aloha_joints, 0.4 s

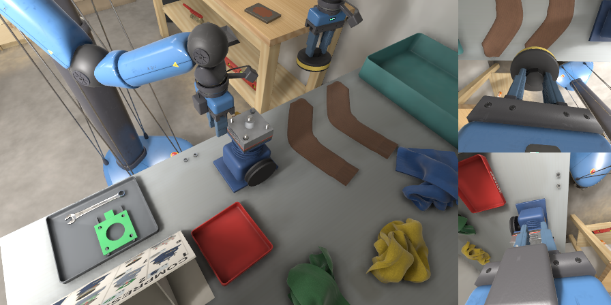R joints -13 28 89 0 -115 131, 581 -97 1081, 5 1 -100, -88 47 -4, 26. L joints 8 49 56 0 -105 135, 688 298 1108, 0 0 -100, -60 -80 0, 36. Torso joints 829. Base. Camera 827 -452 1589, -29 49 -82, 86 51 0
[0.136, 0.853, 0.986, 0.003, -1.838, 2.357, 0.38, -0.235, 0.496, 1.551, -0.003, -1.999, 2.290, 0.28, 0.829, 0.000, 0.000, 0.000]

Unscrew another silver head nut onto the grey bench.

[0.136, 0.846, 1.005, 0.003, -1.849, 2.358, 0.00, -0.230, 0.744, 1.157, -0.002, -1.897, 2.803, 0.28, 0.829, 0.000, 0.000, 0.000]
